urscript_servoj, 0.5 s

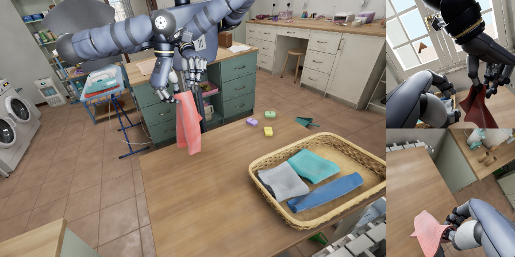R joints 100 49 -89 117 88 -105 131, 453 -200 308, -16 33 -93, 40 -84 -37, 0, tips 16 44 122, 23 57 125, 5 55 124, -10 43 56, -22 42 51. L joints 115 -8 -107 121 46 -99 148, 421 -130 329, 48 -27 -84, -88 -18 -44, 30, tips 15 -25 124, 24 -69 125, 7 -69 125, -10 -40 66, -21 -39 59. Torso joints 817. Base. Camera 1017 -300 584, -78 19 -59, 34 93 -15
servoj([1.7536, 0.8628, -1.5587, 2.0462, 1.5440, -1.8328, 2.2846]) # right
rq_move(255) # right
set_thumb([0.016, 0.044, 0.122]) # right
set_index([0.023, 0.057, 0.125]) # right
set_middle([0.005, 0.055, 0.124]) # right
set_ring([-0.010, 0.043, 0.056]) # right
set_little([-0.022, 0.042, 0.051]) # right
servoj([2.0035, -0.1415, -1.8616, 2.1180, 0.8030, -1.7234, 2.5876]) # left
rq_move(176) # left
set_thumb([0.015, -0.025, 0.124]) # left
set_index([0.024, -0.069, 0.125]) # left
set_middle([0.007, -0.069, 0.125]) # left
set_ring([-0.010, -0.040, 0.066]) # left
set_little([-0.021, -0.039, 0.059]) # left
set_torso([0.817])
set_base([0.000, 0.000, 0.0000])

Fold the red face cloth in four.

set_thumb([0.018, 0.062, 0.114]) # right
set_index([0.021, 0.045, 0.120]) # right
set_middle([0.005, 0.046, 0.120]) # right
set_ring([-0.010, 0.042, 0.056]) # right
set_little([-0.021, 0.042, 0.051]) # right
